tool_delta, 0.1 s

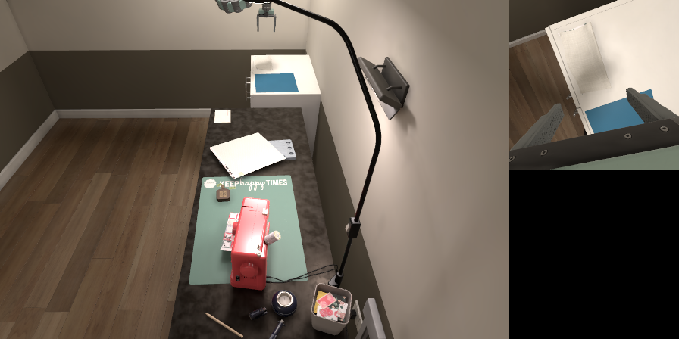R 84 858 2612, 0 100 0, 100 0 -9, 110. Base. Camera 1148, 0 65 76, 100 0 0

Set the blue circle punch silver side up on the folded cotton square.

R500500488 B500500500
